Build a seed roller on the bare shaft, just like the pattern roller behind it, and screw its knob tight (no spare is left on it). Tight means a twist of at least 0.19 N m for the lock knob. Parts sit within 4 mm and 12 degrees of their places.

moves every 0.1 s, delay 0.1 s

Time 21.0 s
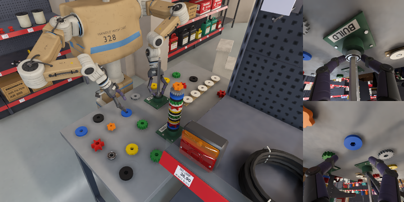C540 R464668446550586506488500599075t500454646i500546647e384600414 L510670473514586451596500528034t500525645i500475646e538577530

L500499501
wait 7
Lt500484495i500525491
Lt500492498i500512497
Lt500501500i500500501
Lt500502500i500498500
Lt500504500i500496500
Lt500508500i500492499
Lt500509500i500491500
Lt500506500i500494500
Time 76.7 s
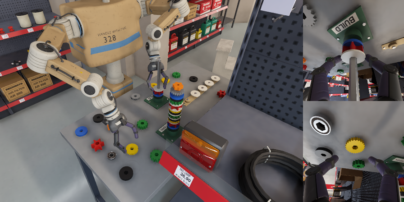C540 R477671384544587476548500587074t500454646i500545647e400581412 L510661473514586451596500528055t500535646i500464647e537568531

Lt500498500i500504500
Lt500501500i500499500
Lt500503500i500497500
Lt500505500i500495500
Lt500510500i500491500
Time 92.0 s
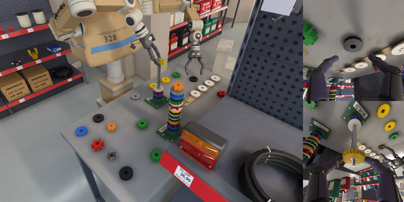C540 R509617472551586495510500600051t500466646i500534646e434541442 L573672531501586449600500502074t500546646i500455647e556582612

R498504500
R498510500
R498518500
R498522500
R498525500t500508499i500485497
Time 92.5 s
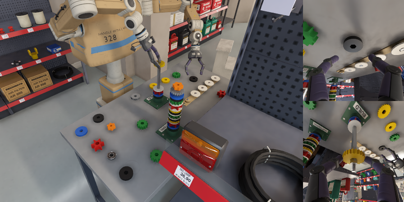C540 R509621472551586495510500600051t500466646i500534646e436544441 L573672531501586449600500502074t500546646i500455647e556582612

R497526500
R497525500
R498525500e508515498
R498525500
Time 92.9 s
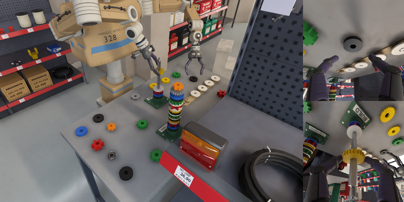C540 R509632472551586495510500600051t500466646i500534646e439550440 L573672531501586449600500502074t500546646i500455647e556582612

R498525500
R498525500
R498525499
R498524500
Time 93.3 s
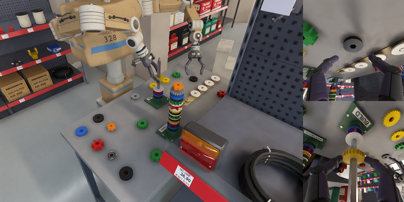C540 R509643472551586495510500600051t500466646i500534646e443557439 L573672531501586449600500502074t500546646i500455647e556582612

R498522500
R498520500
R498517500
R498512500e503508501
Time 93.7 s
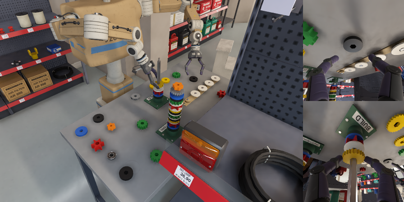C540 R509653472551586495510500600051t500466646i500534646e445564438 L573672531501586449600500502074t500546646i500455647e556582612

R498508499
hold
hold
R498499500
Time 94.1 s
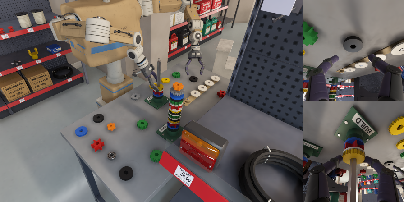C540 R509657472551586495510500600051t500466646i500534646e446567439 L573672531501586449600500502074t500546646i500455647e556583612

hold
Rt500507499i500489498
Rt500502500i500496500
Rt500499500i500501500
Rt500497500i500503500
Rt500495500i500504500
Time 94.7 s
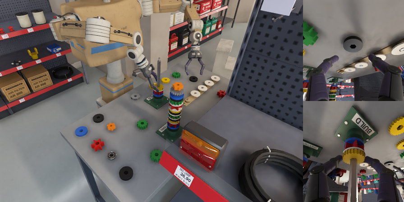C540 R509657472551586495510500600053t500465646i500535647e446567439 L573672531501586449600500502074t500546646i500455647e556583612

Rt500490500i500509500
R499499500t500492500
Ri500505500
Rt500499500
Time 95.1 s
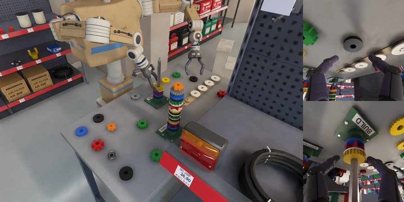C540 R509657472551586495510500600069t500456646i500543647e446567439 L573672531501586449600500502074t500546646i500455647e556583612

hold
R497498500
R494496501
R489493501
R484490501
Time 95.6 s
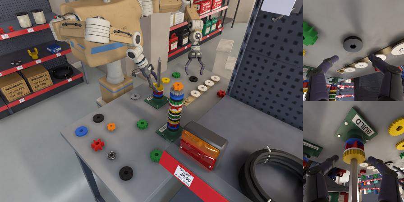C540 R508657472551586495510500600072t500455646i500544647e446567438 L573672531501586449600500502074t500546646i500455647e556583612

R480488501
R477486502
R476486503
R477486502
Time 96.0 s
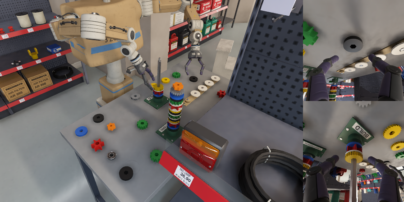C540 R500652473551586495510500600072t500455646i500544647e443563437 L573672531501586449600500502074t500546646i500455647e556583612

R479488502
R486492501
hold
hold
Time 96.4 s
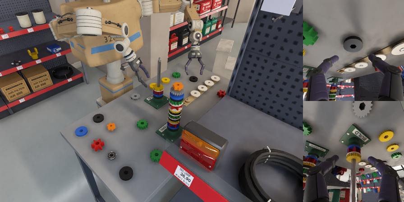C540 R494648474551586495510500600072t500455646i500544647e440558436 L573672531501586449600500502074t500546646i500455647e556583612

hold
hold
hold
R497502491t500502500i500496500
R496506480t500506499i500491499e486507483
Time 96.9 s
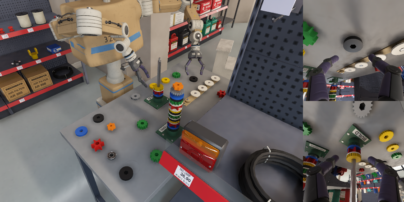C540 R494648474551586495510500600072t500455646i500544647e440558436 L573672531501586449600500502074t500546646i500455647e556583612

R495510467t500502500i500497500
R494512459t500499500i500502500
R494514456500501500500
R494514455500502500500
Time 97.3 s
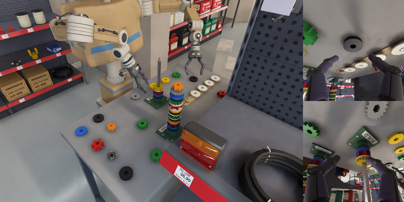C540 R493652464551586495510500600063t500459646i500539646e431563426 L573672531501586449600500502074t500546646i500455647e556582612

R494514455500502500500e470514480
R493513454500502500500
R493513455500502500500
R493515455500502500500
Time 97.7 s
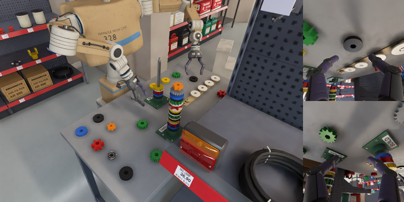C540 R491659443550586494512500599069t500457646i500542647e418569418 L573672531501586449600500502074t500546646i500455647e556582612

R494516459499502500500
R494518463
R495518476
R497516489
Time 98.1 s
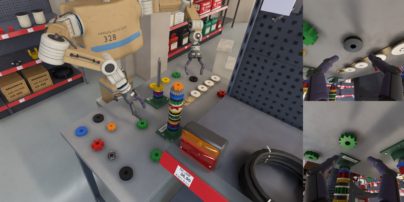C540 R489666426549587492515500599069t500457646i500542647e410575414 L573672531501586449600500502074t500546646i500455647e556582612

R498509498
R499503500
hold
hold
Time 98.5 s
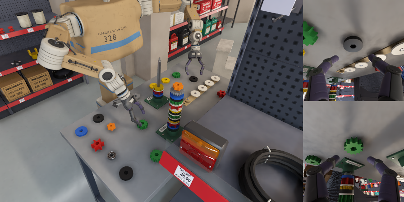C540 R488671423549587492515501599069t500457646i500542647e409579413 L573672531501586449600500502074t500546646i500455647e556582612

hold
hold
R499498501
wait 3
L499505500
L499512500500500501500
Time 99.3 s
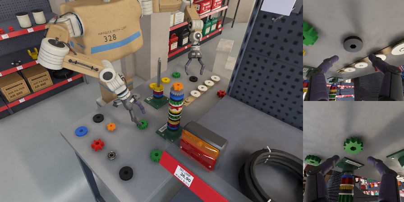C540 R488671423550587492515501599069t500457646i500542647e409578413 L573672531501586449600500502074t500546646i500455647e556582612

L499516500
L500518500
L499516501
L498513501
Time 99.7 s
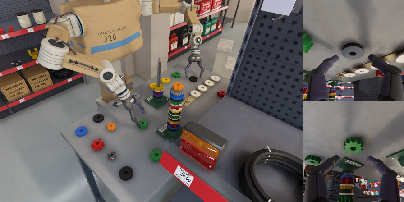C540 R488671423549587492515501599069t500457646i500542647e409578413 L573680531500586449600501502074t500546646i500455647e557585609

L498506500
hold
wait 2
R499499501 Lt500494500i500506500
Lt500488500i500512500
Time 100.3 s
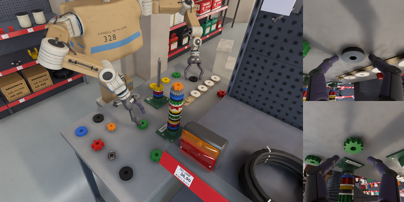C540 R488671423550587492515501599069t500457646i500542647e409579413 L573682531500586449600501502074t500546646i500455647e557586608

Lt500488500
Lt500488500i500512500
Lt500499500i500502500
Lt500496499i500507499
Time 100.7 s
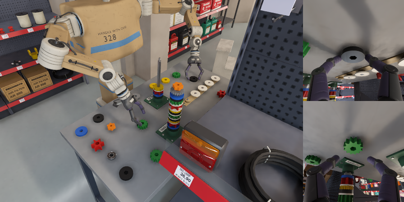C540 R488671423550587492515501599069t500457646i500542647e409579413 L573682531501586449600501502055t500536646i500464647e557586608

Lt500493499i500512498
Lt500491499i500514498
Lt500490499
Li500513498
Lt500490498
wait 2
L498500501
L498498501
L498496501
L499493501
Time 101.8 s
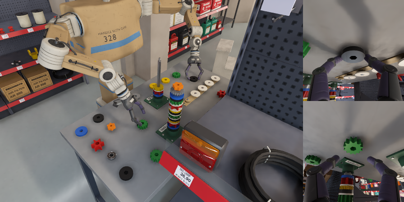C540 R488671423550587492515501599069t500457646i500542647e409579413 L573682531501586449600501502052t500534646i500466646e557586608

L499488500
L498483500
L497479498
L495476497
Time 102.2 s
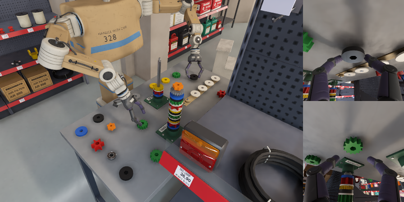C540 R488671423550587492515501599069t500457646i500542647e409578413 L573678531501586449600501502052t500534646i500465646e557585610

L490473492
L485471488
L480470483500499501500
L478468481500498501500
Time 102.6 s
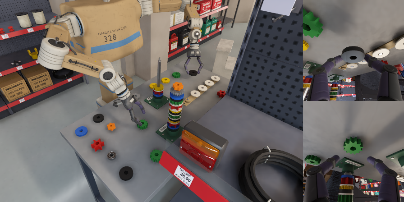C540 R488671423550587492515501599069t500457646i500542647e409578413 L569666527501586449600501503052t500534646i500465646e556581611

L476466479500497500500
L475465478500497500500
L474464478501496500500
L475464478501496500500e505478474
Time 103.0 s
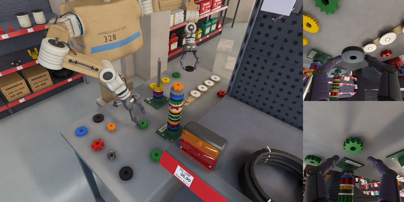C540 R488671423550587492515501599069t500457646i500542647e409579413 L560653518503586449600501507052t500534646i500465646e558577607

L476464478500496500500
L475464477500496501500
L474464477500496501500
L473464477500496500500
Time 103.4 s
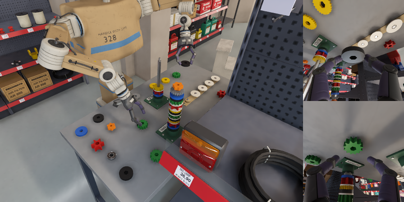C540 R488671423550586492515501599069t500457646i500542647e409579413 L551641511506586449599501513052t500534646i500465646e559568597

L473465478500496500500e493469467
Re503498501 L474464478500496500500
L475464479500496500500
L475463479500496500500
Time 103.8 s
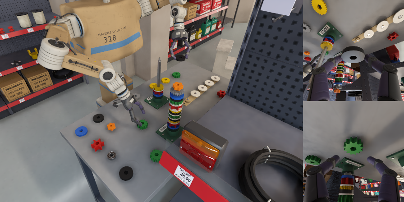C540 R488671423549587492515501599069t500457646i500542647e409578413 L540625500509586450598501519052t500534646i500465646e556555584

L475464478500497500500
L475465477500497500500
L473469477500497501500
L470472475500497501500
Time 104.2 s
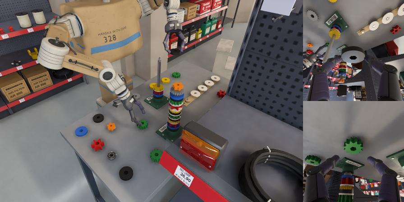C540 R488671423550587492515501599069t500457646i500542647e409578414 L530611491512586451597501524052t500534646i500466646e549543572

L470480474
L470488474499499500500e476487468
L473494475
L476498478
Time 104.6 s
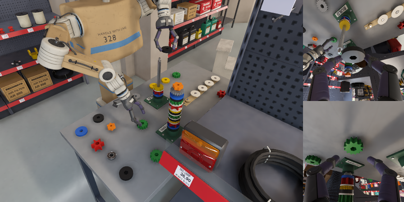C540 R488671423550586492515500599069t500457646i500542647e409578414 L518604480513586451596501527052t500534646i500466646e540536560

L480501483
L483502487
L489505493
L494508498
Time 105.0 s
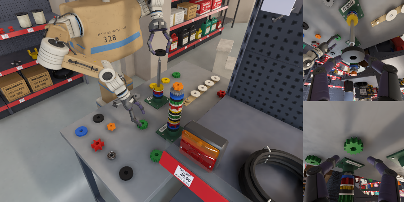C540 R488671423550586492515500599069t500457646i500542647e409578414 L511604473513586451596501527052t500534646i500466646e533535550

L499506501500500500500
hold
hold
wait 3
L501499504
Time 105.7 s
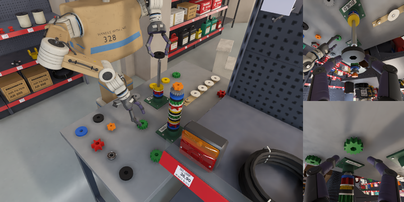C540 R488671423550586492515500599069t500457646i500542647e409578414 L509607472513586451596501527052t500534646i500466646e532536548

hold
hold
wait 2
L500501502
L501503502
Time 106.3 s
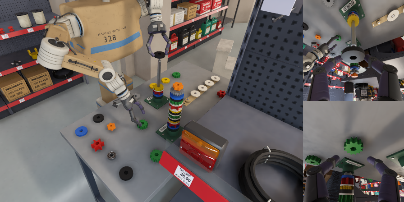C540 R488671423550586492515500599069t500457646i500542647e409578414 L510607472513586451596501527052t500534646i500466646e533536548

L501504502
L500504502
L500504502
L500504502
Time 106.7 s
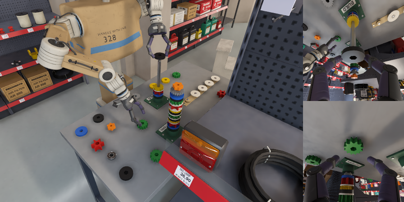C540 R488671423550586492515500599069t500457646i500542647e409578414 L510609472513586451596501527052t500534646i500466646e533537548

L500504502
L499504502
L499504502
L499504502
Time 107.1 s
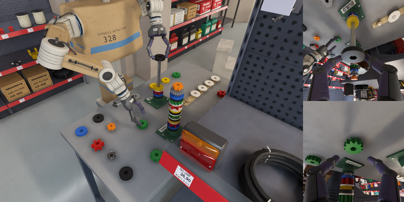C540 R488671423550586492515500599069t500457646i500542647e409578414 L510611472513586451596501527052t500534646i500466646e534538547

L499504502
L499504502
L500503502
L500504502
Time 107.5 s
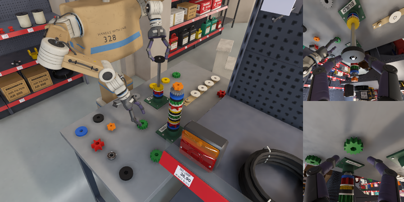C540 R488671423550586492515500599069t500457646i500542647e409578414 L510613472513586451596501527052t500534646i500466646e534539546

L500504502
L500504502
L499503502
L499503502
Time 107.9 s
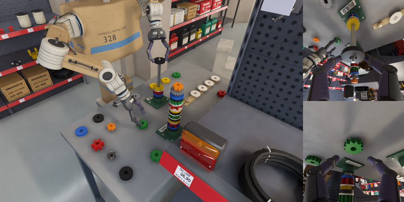C540 R488671423550586492515500599069t500457646i500542647e409578414 L510616472513586451596501527052t500534646i500466646e535540546

L499502502
hold
hold
hold
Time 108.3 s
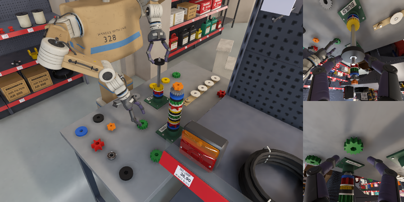C540 R488671423550586492515500599069t500457646i500542647e409578414 L510617472513586451596501527052t500534646i500466646e535541545

L500504502
L500511501e501505496
L500519501
L500524502
L500527502
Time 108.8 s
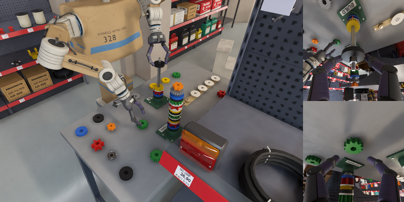C540 R488671423550586492515500599069t500457646i500542647e409578414 L510621472513586451596501527052t500534646i500466646e535542544

L500527502
L500526503
L500526503
L500526502
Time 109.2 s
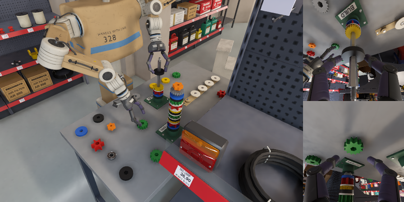C540 R488671423550586492515500599069t500457646i500542647e409578414 L510633472513586451596501527052t500534646i500466646e537550540

L500527502
L499526502e501518492
L499526502
L500522502
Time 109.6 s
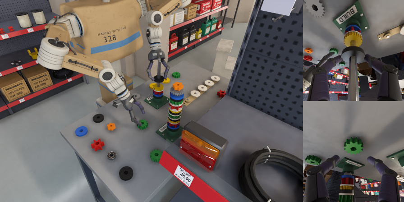C540 R488671423550586492515500599069t500457646i500542647e409578414 L510644472513586451596501527052t500534646i500465646e538557536

L500518502
L500513502
L500510502
L500504502
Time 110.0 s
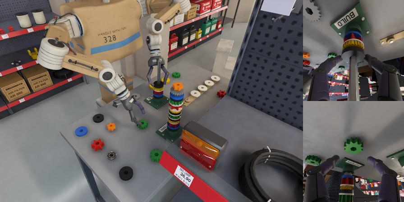C540 R488671423550586492515500599069t500457646i500542647e409578413 L510653472513586451596501527052t500534646i500465646e538563534

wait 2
Lt500495499i500507499
Lt500499500i500501500
Lt500502500i500498500
Lt500504500i500496500
Lt500511500i500490500
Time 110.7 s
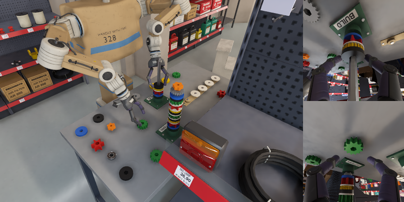C540 R488671423550586492515500599069t500457646i500542647e409578413 L510654472513586451596501527056t500536646i500463647e538565534

Lt500510500
Li500494500
Lt500502500
L499498504
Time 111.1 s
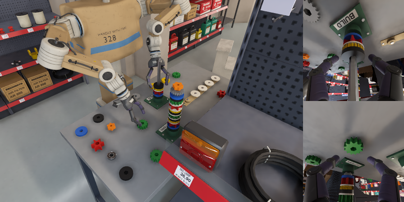C540 R488671423550586492515500599069t500457646i500542647e409578414 L510654472513586451596501527074t500546646i500455647e538565534

L498495508
L496492514
L495489518
L495487521
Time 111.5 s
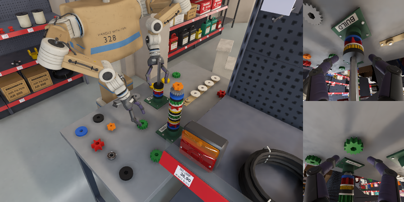C540 R488671423550586492515500599069t500457646i500542647e409578413 L509653476513586451596501527074t500546646i500455647e539563535

L494486523
L494486523e499484506
L495487522
L496489517
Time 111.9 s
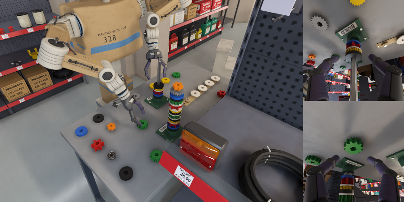C540 R488671423550586492515500599069t500457646i500542647e409578413 L507647484513586450596501527074t500546646i500455647e539558537

L498495509
L499498503
hold
hold
